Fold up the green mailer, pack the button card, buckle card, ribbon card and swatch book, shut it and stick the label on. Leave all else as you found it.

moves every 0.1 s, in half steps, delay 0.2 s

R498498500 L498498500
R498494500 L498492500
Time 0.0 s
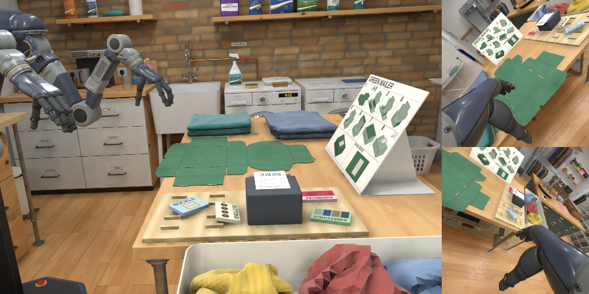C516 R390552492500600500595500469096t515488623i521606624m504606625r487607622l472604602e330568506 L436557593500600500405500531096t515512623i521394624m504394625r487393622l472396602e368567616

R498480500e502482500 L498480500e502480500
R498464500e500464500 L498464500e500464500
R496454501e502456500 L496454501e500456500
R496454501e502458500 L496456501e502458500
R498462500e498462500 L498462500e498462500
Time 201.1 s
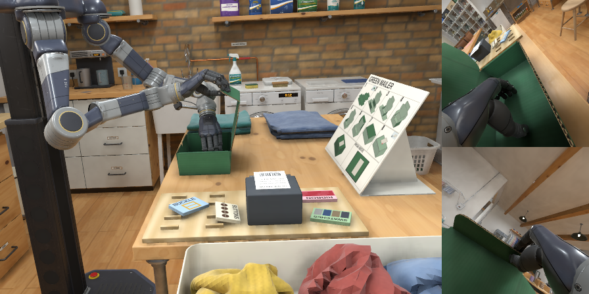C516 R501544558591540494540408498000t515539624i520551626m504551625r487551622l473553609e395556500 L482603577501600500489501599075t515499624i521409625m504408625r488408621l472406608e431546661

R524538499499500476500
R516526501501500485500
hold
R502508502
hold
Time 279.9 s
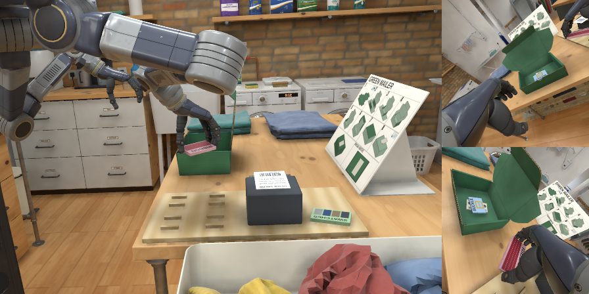C516 R476573510502600501578498563080t515501625i521596626m504596625r487594622l472594607e495514424 L416554586520598503403521486066t515494624i521413626m504413626r487413622l473410609e334560548

R505502597500464500500t499514500i500491501m500495500r500497500e513482565
R514502601500464500500e509478566
R516500603502462500500e505478564
R516500603502462502500e501480565
R514502601502464502500e498476570
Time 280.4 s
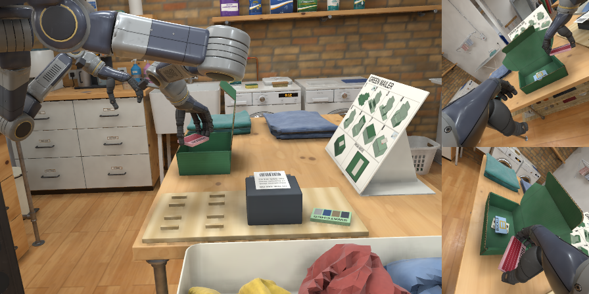C516 R473574537501600500551499586080t515500625i521595626m504596625r487592622l472594607e499511444 L416554586520598503403521486066t515494624i521413626m504413626r487413622l473410609e334560548

R516502601502464500500
R515508599502464500500
R514536581504472499500
R513566557504480499500
R509584527e478544531
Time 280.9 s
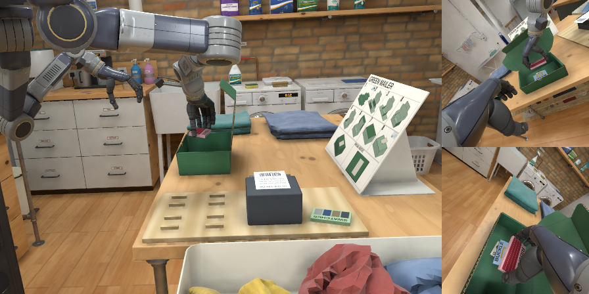C516 R477577565500600500518500598080t514500625i521595626m504596625r487592622l472594607e497505465 L416554586521598503403521486066t515494624i521413626m504413626r487413622l473410609e334560548

R505584503502498500500t501514501r500498500e481544516
R503564495e487536505
R503538495e491524504
R501516496e496510501
R500504498502500500500r500501500
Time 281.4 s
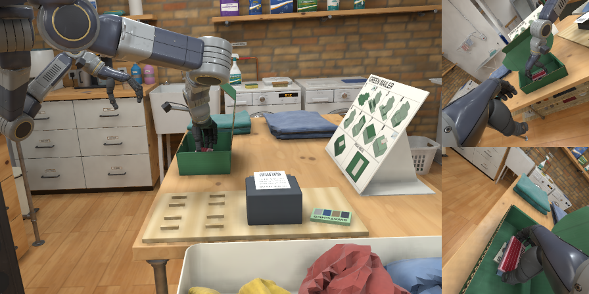C516 R478597570500600501512499599080t515500625i521595626m504596625r487591622l472594607e492516473 L416554586521598503403521486066t515494624i521413626m504413626r487413622l473410609e334560548

hold
R501502496
hold
Rt501512501i500493501m500496500l501498501
Rt500505500i500497500m500498500l500500501
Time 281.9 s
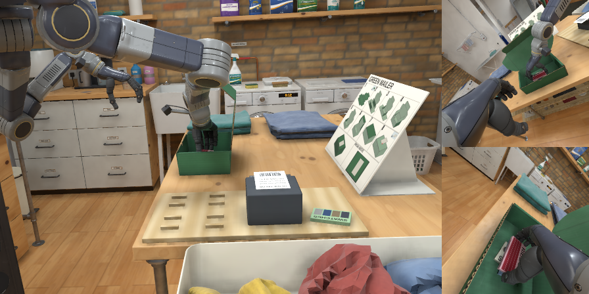C516 R478598571501600502511498599080t515500625i521595626m504596625r487591621l472594607e491517473 L416554586521598503403521486066t515494624i521413626m504413626r487413622l473410609e334560548

R501498496t500499500i500501500m500501500l500501500
Rt500498500i500502500m500502500r500502500l500502499
Rt500497500m500503500r500504500l500504498
Rt500496500i500503500m500504500r500505500l500505498
Rt500495500i500504500m500505500r500509500l499509496
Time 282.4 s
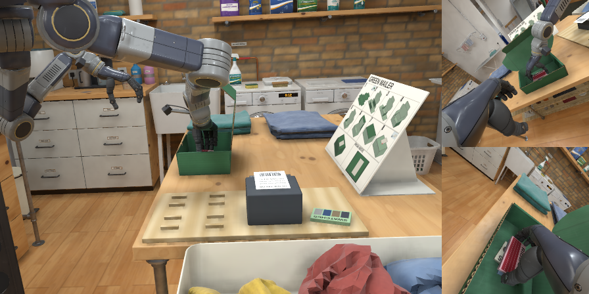C516 R478598570500600502512498599085t515498624i521597626m504597625r487593621l473593608e492517472 L416554586521598503403521486066t515494624i521413626m504413626r487413622l473410609e334560548

Rt500496500m500503500l499509496
Ri500501500r500505500
Rl500501499
hold
hold
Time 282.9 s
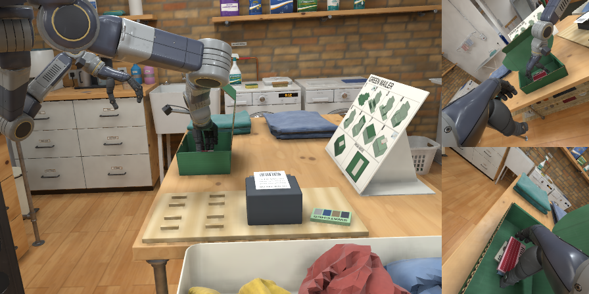C516 R478598570500600502512498599095t515492624i521602626m504602625r487603621l472602604e492517472 L416554586521598503403521486066t515494624i521413626m504413626r487413622l473410609e334560548

Rl499502499
hold
R499498496
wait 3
Re495520493
Re489544484
Re484554479
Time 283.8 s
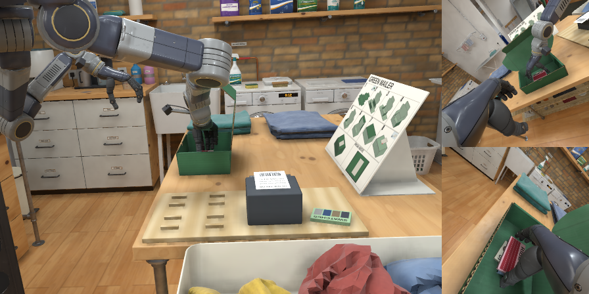C516 R478597570500600502512498599095t515492624i521602626m504602625r487603621l472600605e492517472 L416554586521598503403521486066t515494624i521413626m504413626r487413622l473410609e334560548

Re478556484
Re475554487
Re471554487
Re468552492
Re464548495
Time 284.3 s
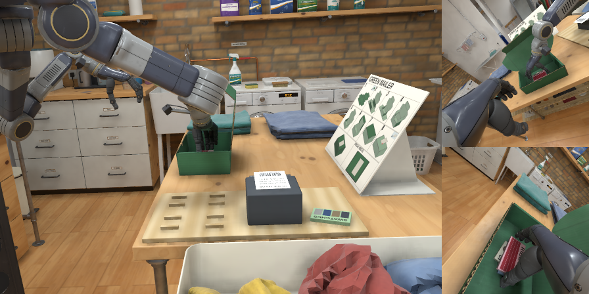C516 R478597570500600502512498599095t515492624i521602626m504602625r487603621l472600605e487531467 L416554586521598503403521486066t515494624i521413626m504413626r487413622l473410609e334560548

Re463544497
Re461542500
Re462538503
Re460534506
Re458532506
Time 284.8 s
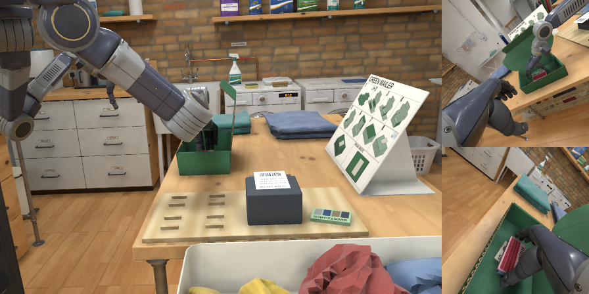C516 R478597570500600502512498599095t515492624i521602626m504602625r487603621l472600605e477544465 L416554586521598503403521486066t515494624i521413626m504413626r487413622l473410609e334560548

Re459530508
R500482498e469520510
R498440498
R496408493
R497402474500502500500
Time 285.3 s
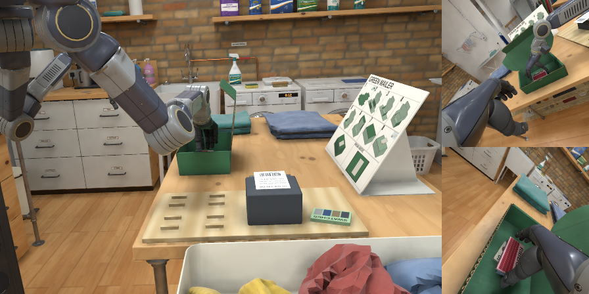C516 R478594570500600502512499599095t515492624i521602626m504602625r487603621l472600605e466552466 L416554586521598503403521486066t515494624i521413626m504413626r487413622l473410609e334560548

R492418449500504500500
R488446421500504500500
R485472401498504500500
R485490395498506500500
R487498393498506500500
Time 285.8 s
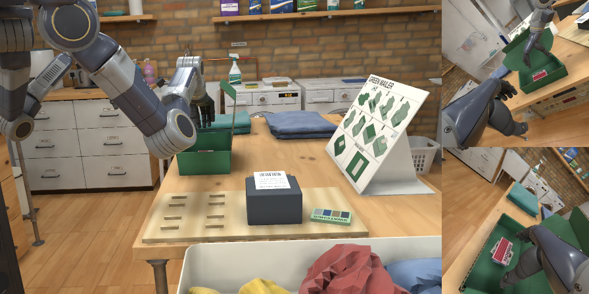C516 R477574557501600502515497599095t515492624i521602626m504602625r487603621l472600605e467553461 L416554586521598503403521486066t515494624i521413626m504413626r487413622l473410609e334560548

R485502393498506502500
R485502395498506502500
R488500396498506500500
R496500397498504500500
R514502397498504500500
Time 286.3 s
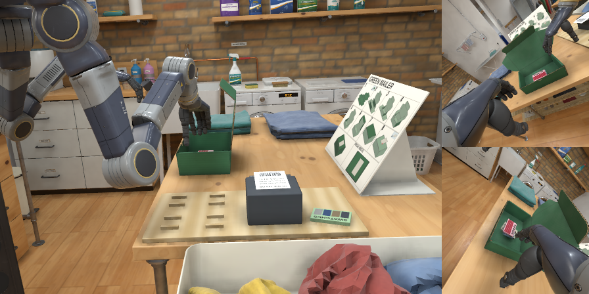C516 R473573528500600503521497598095t515492624i521602626m504602625r487603621l472600605e448565443 L416554586521598503403521486066t515494624i521413626m504413626r487413622l473410609e334560548

R536502405498504500500
R557504417498504500500
R573504428498504500500
R583504435e547494480
R585504436500504500500e556492475
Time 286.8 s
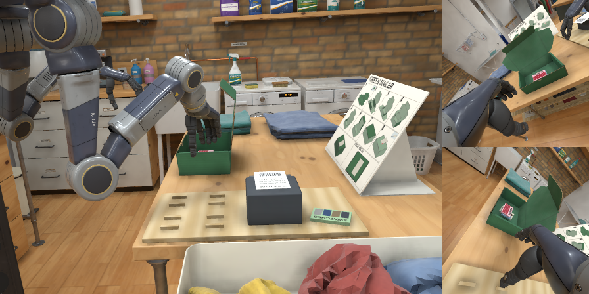C516 R483573503501600502525498597095t515492624i521602626m504602625r487603621l472600605e428568440 L416554586521598503403521486066t515494624i521413626m504413626r487413622l473410609e334560548

R585504436500504500500e556490475
R584502439500504500500
R584502441
R584504441500504500500
R584504439
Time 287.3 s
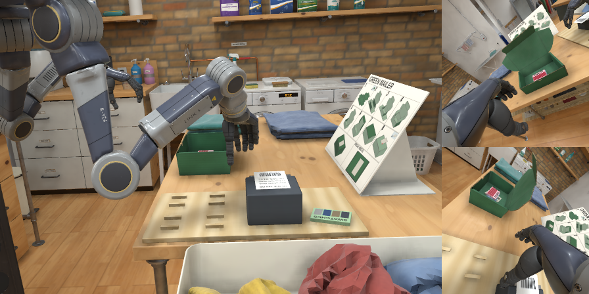C516 R507574486500600502528498596095t515492624i521602626m504602625r487603621l472600605e443566434 L416554586521598503403521486066t515494624i521413626m504413626r487413622l473410609e334560548

R584504439500504498500
R584502439500504498500
R584502441500504498500
R584504441
R584504441500504500500e556456475
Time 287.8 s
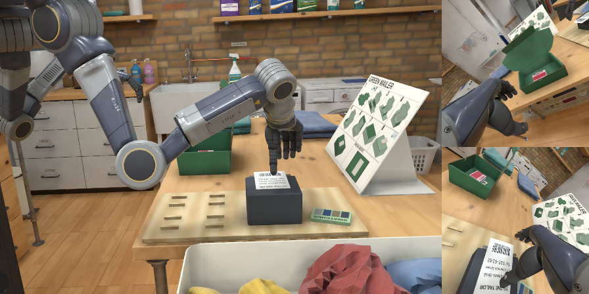C516 R531576469500600502532498595095t515492624i521602626m504602625r487603621l472600605e458559427 L416554586521598503403521486066t515494624i521413626m504413626r487413622l473410609e334560548

R584502441e558450476
R584500441500504498500e558446482
R582502441500504498500
R568502450
R534500475500502498500
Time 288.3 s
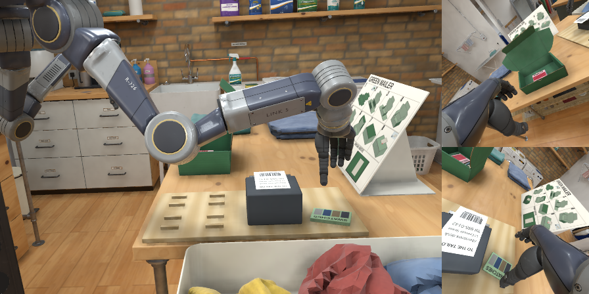C516 R556577453500600502534498594095t515492624i521602626m504602625r487603621l472600605e474546421 L416554586521598503403521486066t515494624i521413626m504413626r487413622l473410609e334560548

hold
hold
hold
hold
hold
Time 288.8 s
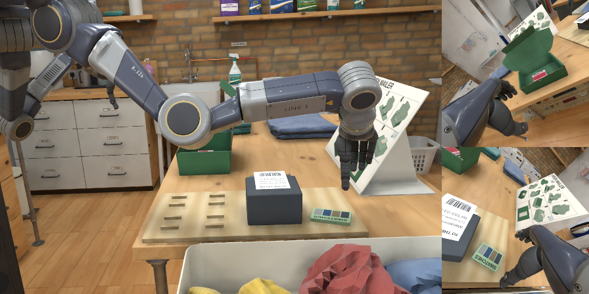C516 R563577448500600502536498593095t515492624i521602626m504602625r487603621l472600605e481538421 L416554586521598503403521486066t515494624i521413626m504413626r487413622l473410609e334560548

R496500501
hold
hold
R477516509t500502500m500497500r500497500l500497501
R456534517500502500500t500510500i500492500m500490500r500489500l500495502
R458546514500504500500t500505500i500490500m500495500r500495500l500495502
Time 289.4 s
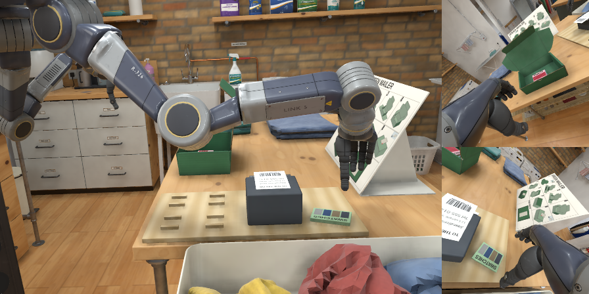C516 R562577448500600502536498593095t515492624i521602626m504602625r487603621l472600605e481539421 L416554586520598503403521486066t515494624i521413626m504413626r487413622l473410609e334560548

R469552510t500504500i500496499m500495500r500495500
R483558507t500503500i500498499m500497500r500497500
R494558501t500509501i500498500l499503499
R500548498t500502500i500499500
R498532500
